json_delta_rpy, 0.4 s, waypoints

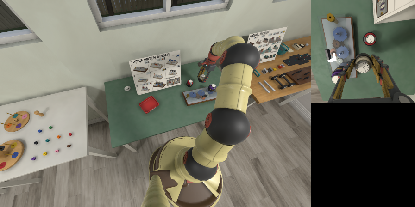R 658 -271 118, -1 0 -100, 99 13 -1, 57. Base. Camera 44 182 887, 47 -4 -88, -9 -100 0

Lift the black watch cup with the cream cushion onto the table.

{"arm": {"position": {"x": 32.2, "y": -1.0, "z": -40.3}, "rotation": {"roll": -0.1, "pitch": -0.5, "yaw": 0.0}, "grip": 0.36}}
